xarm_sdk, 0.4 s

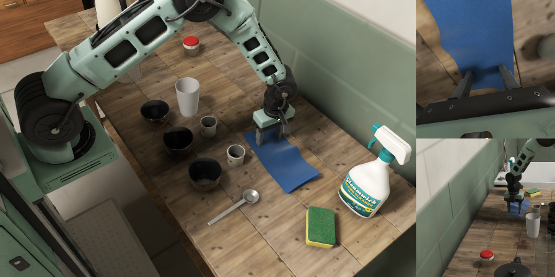R 748 -274 15, 0 0 -100, -99 15 0, 58. Camera 209 -723 818, 37 53 -77, 82 -57 0
arm.set_servo_cartesian([747.7, -273.6, 15.0, -179.9, -0.1, -98.7])
arm.set_gripper_position(450)

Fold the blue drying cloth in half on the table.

arm.set_servo_cartesian([744.1, -234.0, 14.4, -179.9, -0.1, -93.6])
